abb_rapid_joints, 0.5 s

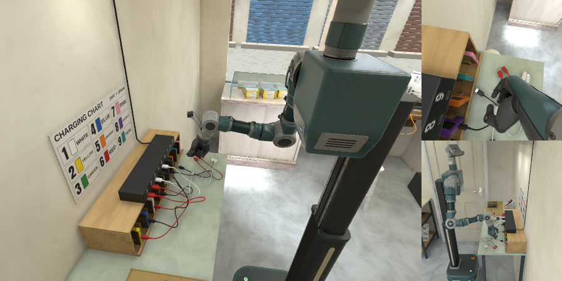R joints -4 23 0 108 15 -84 122, 468 -267 78, 50 46 -73, -14 -79 -60, 7, tips 18 31 107, 18 63 108, 7 43 74, -10 40 66, -21 39 59. Torso joints 905. Base. Camera 286 590 731, 8 -84 -54, -99 -12 3
MoveAbsJ [-4.3,23.0,-0.4,107.6,15.0,-84.4,121.5], vmax, fine, tool0;
g_MoveTo 6.8;
Set_thumb [18.0,31.3,106.6];
Set_index [17.7,63.1,108.0];
Set_middle [6.7,43.1,73.8];
Set_ring [-9.7,40.1,66.1];
Set_little [-21.3,39.3,59.4];
Set_torso [904.7];
Set_base [0.0,0.0,0.0];

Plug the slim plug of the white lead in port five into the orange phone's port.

MoveAbsJ [-6.5,24.6,-14.8,108.9,-18.7,-86.2,128.6], vmax, fine, tool0;
g_MoveTo 7.1;
Set_thumb [18.0,31.2,106.7];
Set_index [17.5,63.1,107.8];
Set_middle [6.6,43.2,74.3];
Set_ring [-9.8,39.9,66.5];
Set_little [-21.1,39.3,59.5];
Set_base [0.2,0.0,0.0];
